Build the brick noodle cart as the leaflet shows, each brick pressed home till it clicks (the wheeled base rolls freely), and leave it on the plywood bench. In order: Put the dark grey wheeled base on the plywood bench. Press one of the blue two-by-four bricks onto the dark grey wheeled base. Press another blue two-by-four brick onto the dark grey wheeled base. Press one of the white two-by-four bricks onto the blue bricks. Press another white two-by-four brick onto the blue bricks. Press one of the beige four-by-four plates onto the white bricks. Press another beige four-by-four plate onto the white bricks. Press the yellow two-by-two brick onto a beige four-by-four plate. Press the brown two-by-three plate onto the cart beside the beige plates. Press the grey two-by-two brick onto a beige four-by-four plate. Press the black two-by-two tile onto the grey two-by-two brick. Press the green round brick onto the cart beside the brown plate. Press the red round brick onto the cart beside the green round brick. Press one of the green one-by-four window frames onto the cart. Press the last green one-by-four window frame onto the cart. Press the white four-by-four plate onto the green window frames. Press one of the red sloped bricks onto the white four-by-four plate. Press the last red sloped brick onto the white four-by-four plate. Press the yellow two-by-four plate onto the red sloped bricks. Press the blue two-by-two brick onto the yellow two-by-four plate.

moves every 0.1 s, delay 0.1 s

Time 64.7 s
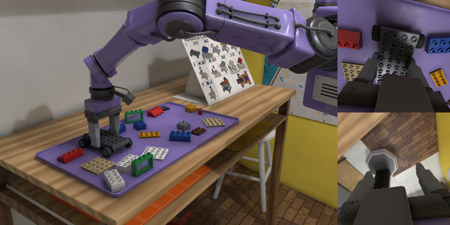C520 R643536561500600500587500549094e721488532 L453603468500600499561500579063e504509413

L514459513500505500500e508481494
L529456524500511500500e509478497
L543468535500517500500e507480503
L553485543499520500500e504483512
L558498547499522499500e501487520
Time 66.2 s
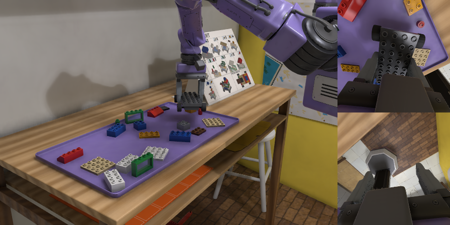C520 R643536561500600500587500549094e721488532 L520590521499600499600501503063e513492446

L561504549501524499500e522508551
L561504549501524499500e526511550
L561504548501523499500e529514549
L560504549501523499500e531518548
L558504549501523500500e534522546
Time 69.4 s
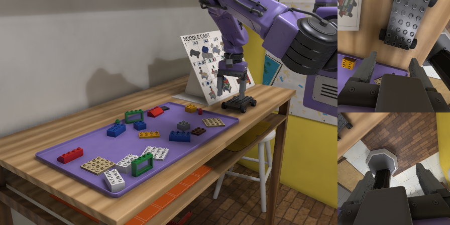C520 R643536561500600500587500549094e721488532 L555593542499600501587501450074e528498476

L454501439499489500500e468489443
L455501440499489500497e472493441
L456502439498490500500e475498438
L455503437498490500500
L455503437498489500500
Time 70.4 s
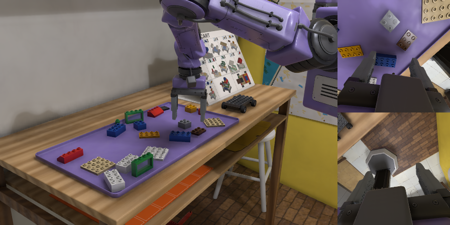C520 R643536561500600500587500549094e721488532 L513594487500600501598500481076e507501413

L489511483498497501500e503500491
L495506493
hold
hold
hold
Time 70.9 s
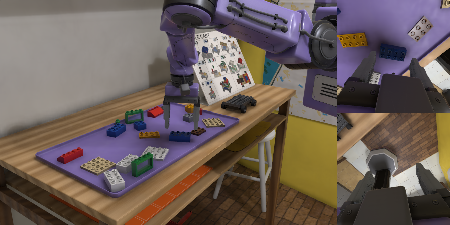C520 R643536561500600500587500549094e721488532 L509598481500600500599500485076e508504406

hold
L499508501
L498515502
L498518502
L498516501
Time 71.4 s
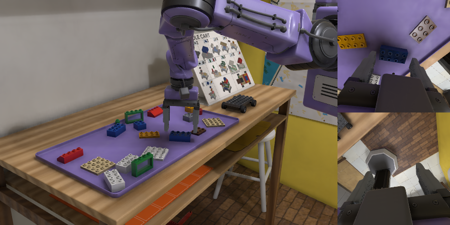C520 R643536561500600500587500549094e721488532 L508601481500600499599500485076e507505407

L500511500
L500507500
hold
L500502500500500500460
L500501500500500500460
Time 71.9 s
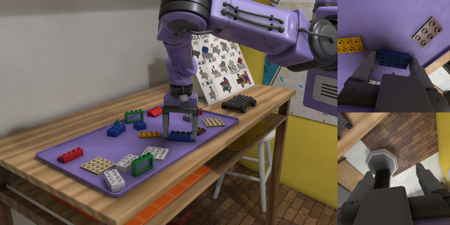C520 R643536561500600500587500549094e721488532 L508605481500600500599500485076e506507409

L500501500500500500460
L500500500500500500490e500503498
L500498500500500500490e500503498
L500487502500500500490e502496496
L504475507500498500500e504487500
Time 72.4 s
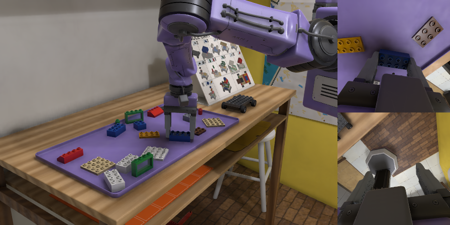C520 R643536561500600500587500549094e721488532 L508605481500600499599500485062e506508408

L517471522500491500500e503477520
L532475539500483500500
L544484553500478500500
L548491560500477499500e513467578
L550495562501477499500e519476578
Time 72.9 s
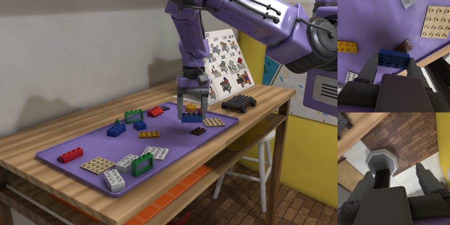C520 R643536561500600500587500549094e721488532 L519594496499600499600501507062e508496422

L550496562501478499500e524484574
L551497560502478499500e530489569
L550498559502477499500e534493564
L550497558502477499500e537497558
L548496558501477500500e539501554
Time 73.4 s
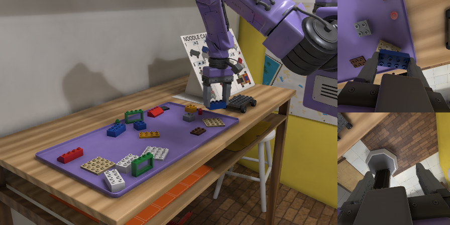C520 R643536561500600500587500549094e721488532 L540593521499600499592501538062e521487457

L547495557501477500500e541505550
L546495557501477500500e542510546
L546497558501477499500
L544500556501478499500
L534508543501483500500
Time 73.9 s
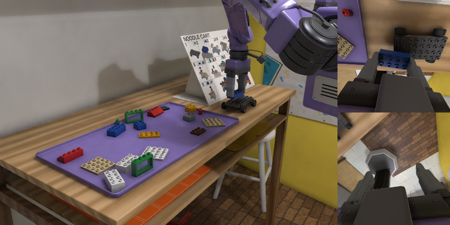C520 R643536561500600500587500549094e721488532 L564591550500600498570501572062e540490480

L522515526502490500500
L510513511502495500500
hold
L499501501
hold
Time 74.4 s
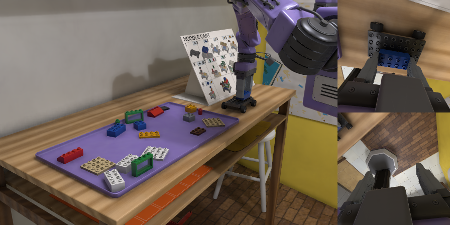C520 R643536561500600500587500549094e721488532 L572595559500600500560500580062e551497489

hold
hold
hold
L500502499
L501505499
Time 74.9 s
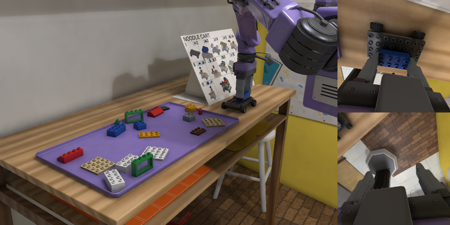C520 R643536561500600500587500549094e721488532 L572595559500600500560500580062e551497489

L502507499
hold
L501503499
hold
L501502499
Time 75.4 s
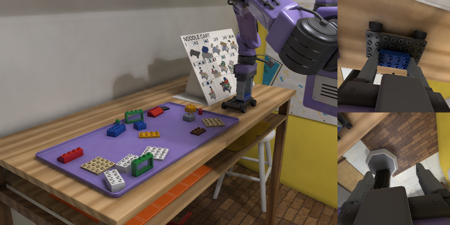C520 R643536561500600500587500549094e721488532 L572597559500600500560500580062e551498490

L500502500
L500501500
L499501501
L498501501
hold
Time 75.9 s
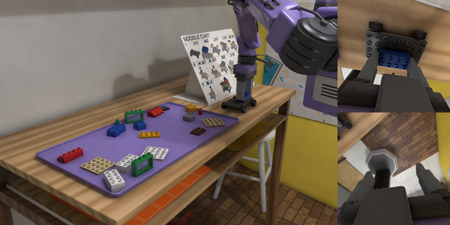C520 R643536561500600500587500549094e721488532 L572597559500600500560500580062e552498490

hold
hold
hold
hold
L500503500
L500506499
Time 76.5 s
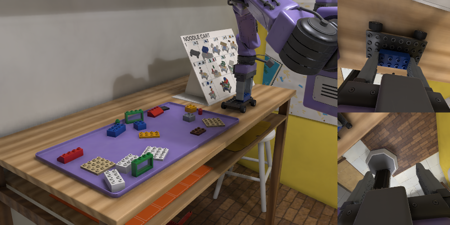C520 R643536561500600500587500549094e721488532 L572597559500600500560500580062e551498490

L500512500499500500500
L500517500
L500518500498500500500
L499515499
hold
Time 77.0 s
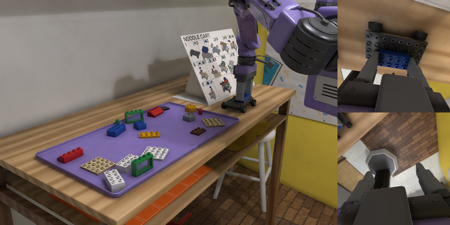C520 R643535560500600500587500549094e721488532 L573598559500600500560500580062e552500491

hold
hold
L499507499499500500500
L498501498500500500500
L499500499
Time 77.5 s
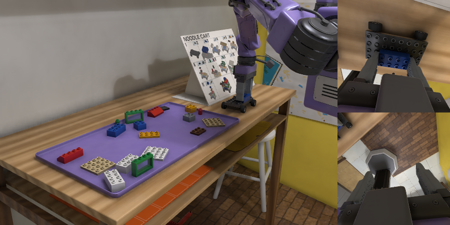C520 R643536561500600500587500549094e721488532 L572598559500600500560500580062e552499491

L500500499500500500515
L500500500500500500512
hold
hold
L500498500
L499486499
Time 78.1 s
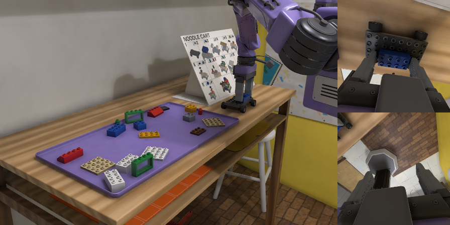C520 R643536561500600500587500549094e721488532 L572598559500600500560500580074e552498490

L494474496
L475473486500498500500e481480481
L455481474500497500500e469479473
L440491466500496500500e461482468
L435498462499497500500
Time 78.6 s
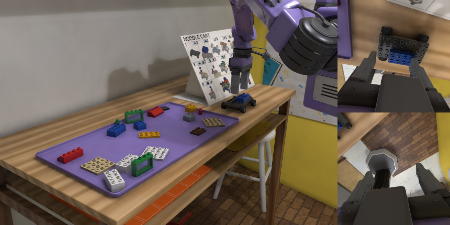C520 R643536561500600500587500549094e721488532 L564590555500600500558500581074e546492484

L433503461499497500500
L433504461499496500505e463496464
L433504462499496500500
L433505461499496500496
L433504461500496500500e471503463
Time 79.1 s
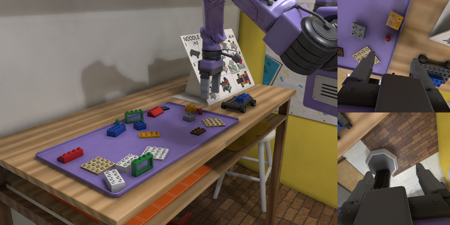C520 R643536561500600500587500549094e721488532 L534590538500600500553500585079e528487468

L434504461500496500500e472506462
L434503461499496501500e474509463
L434503461499497501500
L434504462499497501500
L434505461500496500500e482514469
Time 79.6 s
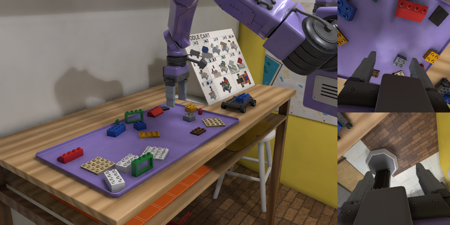C520 R643536561500600500587500549094e721488532 L503591520501600500548500588076e515490450

L432505462500496500500e482519472
L430505462500496501500e484521476
L431505462499496501500e486522481
L435506463499496501500e488522486
L450509472
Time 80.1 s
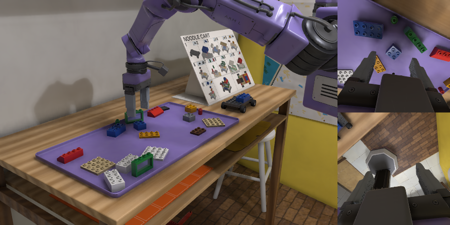C520 R643536561500600500587500549094e721488532 L471594503501600500543500590076e507499437

L467513481500498501500
L484510492
hold
L499500500
hold
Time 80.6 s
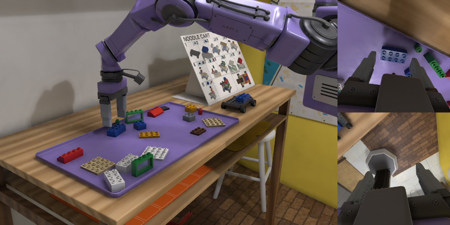C520 R643536561500600500587500549094e721488532 L456598494501600500540500592076e504505436

hold
L501508500
L502516500
L502519500
L501515501
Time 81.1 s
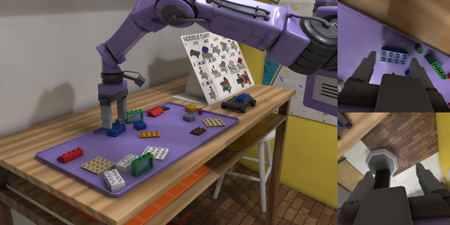C520 R643536561500600500587500549094e721488532 L456600494500600500540500592076e504506437

L501510500
L501506500
L501503499
L500502500500500500460
L500501500500500500460
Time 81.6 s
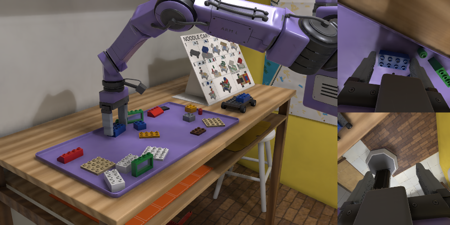C520 R643536561500600500587500549094e721488532 L457605494500600500540500592076e504508438

L500500500500500500460
L500500500500500500490
L500497500500500500490
L500486500500500500490
L503473503
L520464513500502500500e506480494
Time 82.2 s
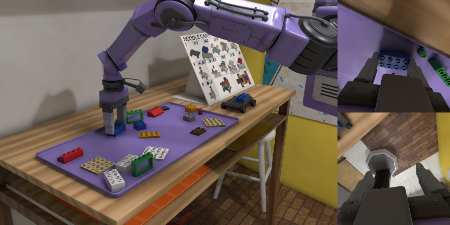C520 R643536561500600500587500549094e721488532 L457604494500600500540500592062e504507438

L539464526500503500500e510474501
L555474536499504500500e512475509
L563486540499504499500
L566494542500504499500
L565496543500504499500e516484529
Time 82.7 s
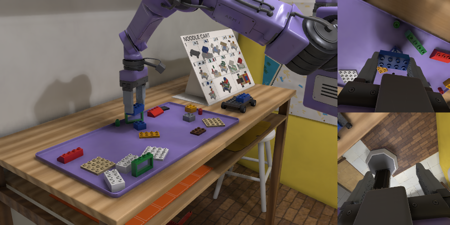C520 R643536561500600500587500549094e721488532 L471591504499600500543501590062e509496439

L565496543500504500500e517487533
L566496544500504499500e519489536
L567497545501504499500e522490538
L567498544501504499500e525493539
L567498544501504500500e527497540
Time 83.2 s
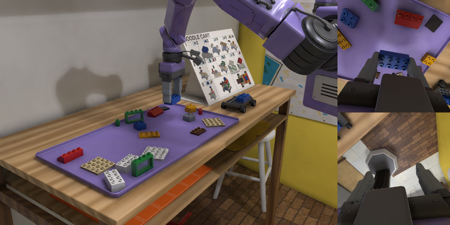C520 R643536561500600500587500549094e721488532 L505589526500600499549501587062e518490455

L565496544500504500500e529500540
L564496545500504499500e531503540
L564496545501504499500e533506539
L565497547501504500500e536510539
L566499547501504500500e538516539
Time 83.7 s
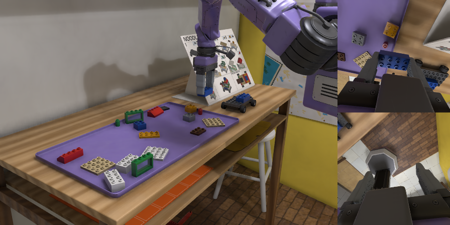C520 R643536561500600500587500549094e721488532 L535587546500600499555501584062e532490474

L564504546501503500500e540522539
L559511542501503499500e539528536
L540520529e528526526
L520525515e514522516
L505519505
